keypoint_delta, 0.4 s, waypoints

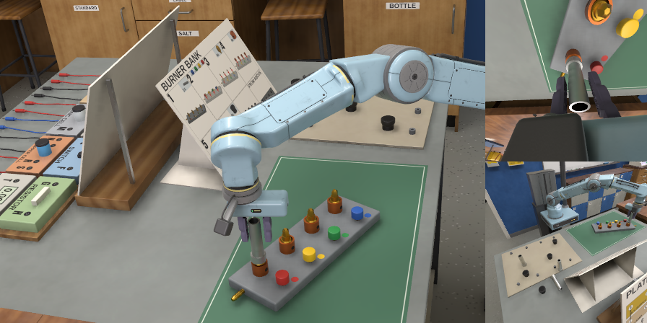R -73 748 974, 0 100 0, 99 0 -15, 31. Base. Camera 860, -6 52 85, 99 11 0

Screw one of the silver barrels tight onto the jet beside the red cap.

R501500493501500476498500522
